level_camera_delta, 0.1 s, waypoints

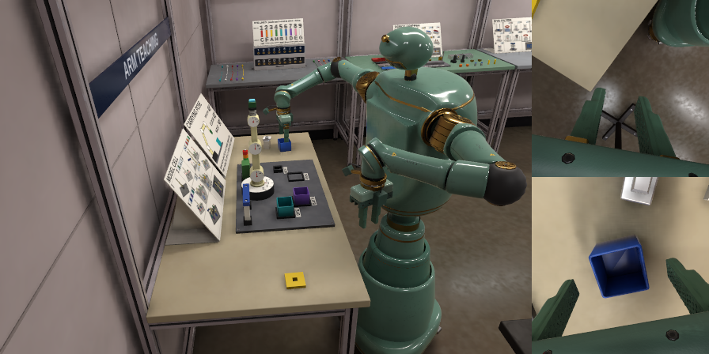R 53 802 1813, -1 100 -1, -20 0 98, 94. L 262 677 910, 1 100 0, 89 -1 45, 33. Base. Camera 1727, -2 50 87, 100 5 0

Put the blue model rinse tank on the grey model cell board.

R503522500500501500501 L499500500502500500501 B500500500
